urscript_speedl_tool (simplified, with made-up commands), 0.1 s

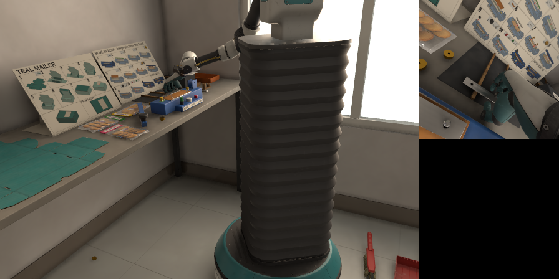R -216 488 1795, -1 100 0, -88 0 47, 16, tips 17 25 106, 17 69 107, 6 43 74, -10 40 66, -21 39 60. Base. Camera 1277, -2 38 92, 100 5 0

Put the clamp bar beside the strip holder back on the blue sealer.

speedl(in_tool([0.000, 0.000, 0.000, 0.00, 0.00, 0.00]), a=5)
rq_move(223)
set_thumb([0.015, 0.045, -0.005])
set_index([0.015, -0.058, -0.006])
set_middle([0.000, 0.000, 0.000])
set_ring([0.000, 0.000, 0.000])
set_little([0.000, 0.000, 0.000])
set_base([0.000, 0.000, 0.00])
